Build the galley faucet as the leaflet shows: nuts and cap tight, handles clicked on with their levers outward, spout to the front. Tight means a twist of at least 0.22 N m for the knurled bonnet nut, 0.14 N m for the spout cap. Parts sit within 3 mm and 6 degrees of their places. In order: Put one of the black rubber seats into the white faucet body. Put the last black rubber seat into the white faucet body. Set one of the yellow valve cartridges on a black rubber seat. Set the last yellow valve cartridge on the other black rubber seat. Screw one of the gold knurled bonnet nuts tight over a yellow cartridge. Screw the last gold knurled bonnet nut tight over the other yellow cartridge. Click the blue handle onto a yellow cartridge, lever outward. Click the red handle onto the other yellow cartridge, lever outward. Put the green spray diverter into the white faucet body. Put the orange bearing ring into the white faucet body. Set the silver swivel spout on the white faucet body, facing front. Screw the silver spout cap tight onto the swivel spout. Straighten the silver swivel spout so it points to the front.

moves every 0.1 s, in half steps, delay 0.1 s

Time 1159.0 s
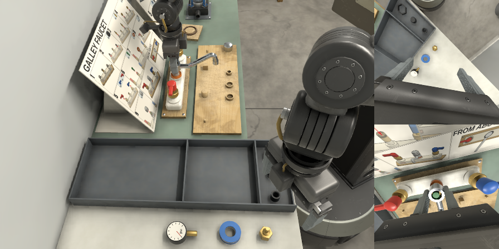C552 R478671444500600500506500600035e508577491 L536635310500600500543500410110e595558299

R500512500
R500512500
R502512501
R502510501
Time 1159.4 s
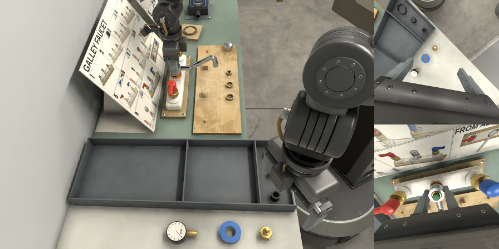C552 R478674444500600500506500600035e508579491 L536635310500600500543500410110e595558299

R500508500
R500506500
R500506500
hold
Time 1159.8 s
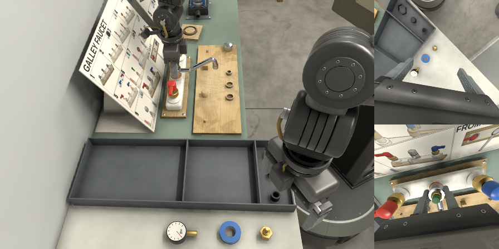C552 R478675444500600500506500600035e508580491 L536635310500600500543500410110e595558299

R500500500
hold
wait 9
R501500498500500500517
hold
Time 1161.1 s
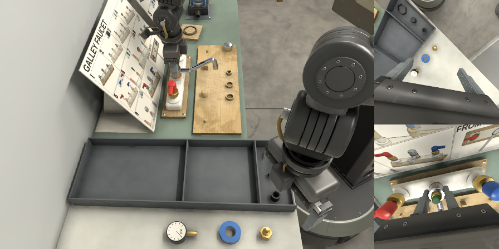C552 R478676444500600500506500600035e508580491 L536635310500600500543500410110e595558299

hold
hold
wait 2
R502488501
R502474501
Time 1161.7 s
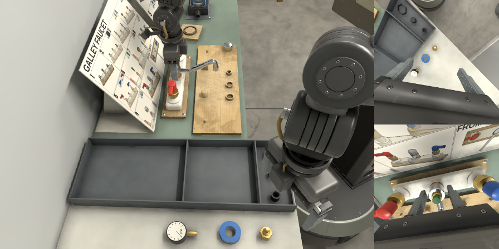C552 R478676443500600500506500600052e508580490 L536635310500600500543500410110e595558299

R500458503500496500500
R500448503500490500500
R504440505500478500500
R507438508500468500500
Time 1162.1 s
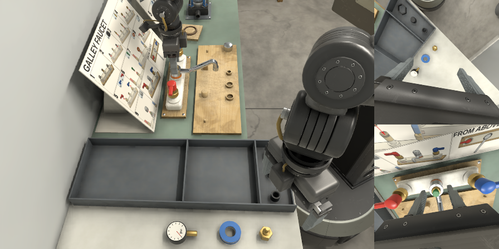C552 R478668444500600499502501600052e509576492 L536635310500600500543500410110e595558299

R512440511500462500500
R515444516501460498500
R524450525501460498500
R531458532500462500500
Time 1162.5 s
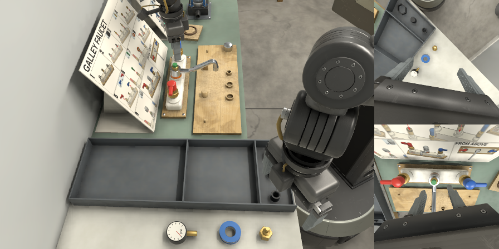C552 R480656446500600500477500597052e511567496 L536635310500600500543500410110e595558299

R537470537500462500500
R542478541500462500500e519478549
R546488541500462500500
R546494541501462498500
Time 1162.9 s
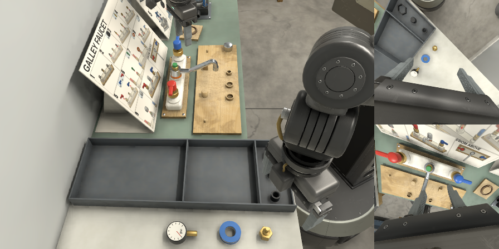C552 R488649453500600500451500587052e514562506 L536635310500600500543500410110e595559299

R546500541501462498500
R545504543500462500500
R545508543500462500500
R546512541501462498500
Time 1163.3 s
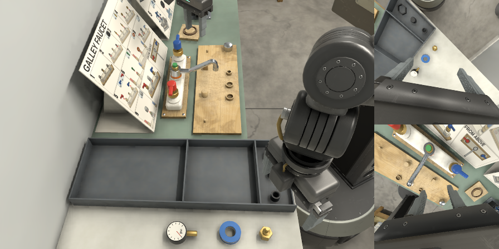C552 R497648462499600500429500570052e518561517 L536635310500600500543500410110e595559299

R546514541501462498500
R545516540498462499500e520508544
R543520539498462499500
R543522539500462500500
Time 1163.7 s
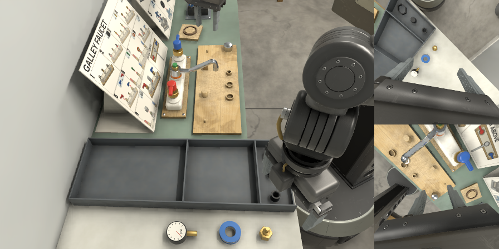C552 R507651471500600500412500547052e522564527 L536635310500600500543500410110e595558299

R543528539501462498500
R541530535500460500500
R540536534500460500500
R536540532500462500500
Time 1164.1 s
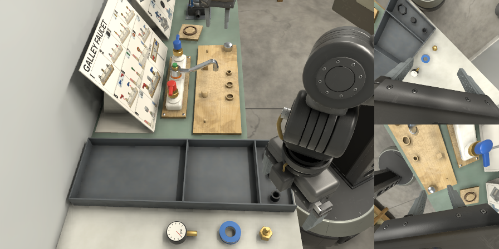C552 R516657479500600499402500521052e526568535 L536635310500600500543500410110e595558299

R533544529500462500500
R529548524500462500500
R525554521500462500500
R518556516500462500500
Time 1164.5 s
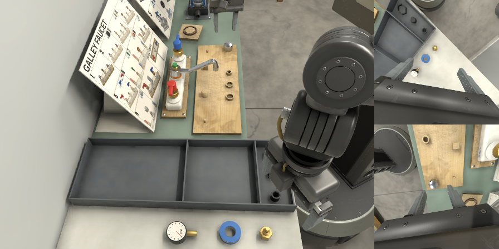C552 R523666485500600499400500493052e529575541 L536635310500600500543500410110e595558299

R513552509500462500500
R508544506500462500500
R503532502500462500500
R502524501500464500500
